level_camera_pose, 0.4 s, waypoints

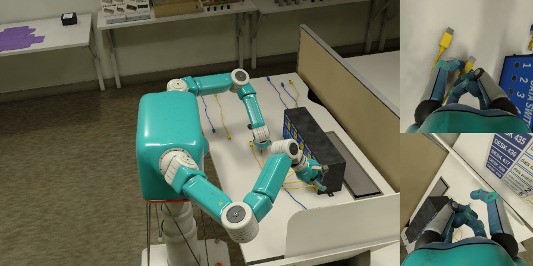R 358 991 1054, 64 77 4, -76 64 -6, 0, tips 0 17 96, 19 0 123, 0 -16 71, -18 0 123. L 235 1275 1666, 12 77 63, 14 -64 75, 0, tips 0 -17 96, 12 0 121, 0 16 68, -11 0 120. Base. Camera 2014, -4 58 81, 100 7 0
R590748514564577504424564494000t500500500i500500500m500500500r500500500 L559819666512577563514436575000t500500500i500500500m500500500r500500500 B500500500

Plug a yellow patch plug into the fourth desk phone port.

R590748514563577504423563495000t500507489m500499508 L563799657529578556536437569000t500494488i487500493m500501508r513500493
